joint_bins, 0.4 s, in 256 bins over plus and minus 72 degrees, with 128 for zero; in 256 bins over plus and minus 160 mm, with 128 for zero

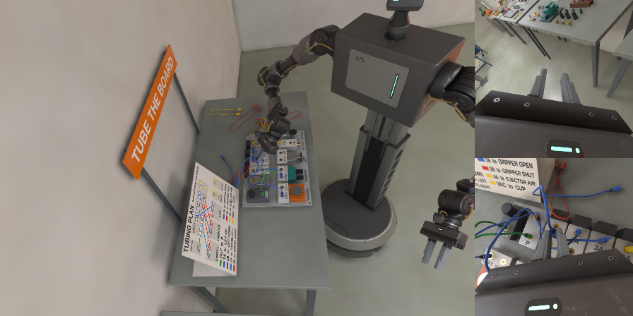R joints 15 50 -56 121 8 -76 72, 471 -321 977, 64 -17 -75, -26 -97 0, 11. L joints -25 34 10 130 0 -50 -1, 450 466 1086, 86 24 -45, -8 -81 -59, 28. Torso joints 941. Base. Camera 978 402 2083, -31 -56 -77, -74 65 -18

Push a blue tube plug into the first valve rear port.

126 121 138 114 119 137 126 0 128 128 128 128 128 128 128 66 129 128 128 128
